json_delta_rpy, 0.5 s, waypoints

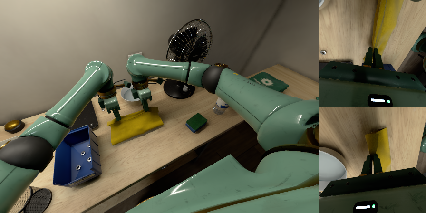R 491 -132 88, -21 0 -98, -98 0 21, 7. L 488 2 96, -22 0 -98, -98 0 22, 4. Base. Head -25 50. Camera 115 -33 554, 58 -27 -77, -42 -91 0

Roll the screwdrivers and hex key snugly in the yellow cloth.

{"right": {"position": {"x": 7.6, "y": 0.4, "z": -7.3}, "rotation": {"roll": -0.2, "pitch": -0.4, "yaw": 0.0}, "grip": 0.06}, "left": {"position": {"x": 6.2, "y": 0.9, "z": -8.4}, "rotation": {"roll": 0.0, "pitch": -1.1, "yaw": 0.0}, "grip": 0.00}, "base": {"forward": 0.0, "left": -0.1, "turn_left": 0.0}}
